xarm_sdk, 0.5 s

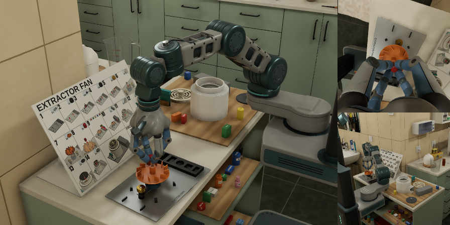R 385 467 123, 0 0 -100, 86 -52 0, 11, tips 0 -15 156, 16 0 156, 0 15 156, -14 0 157. Base. Camera -175 1287 797, 46 -75 -47, -86 -51 -1
arm.set_servo_cartesian([384.8, 467.4, 122.5, -179.9, 0.3, 59.0])
arm.set_gripper_position(57)
arm.move_thumb(0.0, -14.5, 156.1)
arm.move_index(15.8, 0.0, 156.3)
arm.move_middle(0.0, 15.3, 156.0)
arm.move_ring(-14.0, 0.0, 156.6)
base.move(0.0, 0.0, 0.0)

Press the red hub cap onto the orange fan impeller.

arm.set_servo_cartesian([383.3, 466.7, 120.2, -179.9, 0.2, 59.0])
arm.set_gripper_position(1)
arm.move_thumb(0.0, -0.4, 147.9)
arm.move_index(-8.3, 0.0, 141.2)
arm.move_middle(1.0, -8.6, 141.0)
arm.move_ring(10.0, -1.0, 142.3)
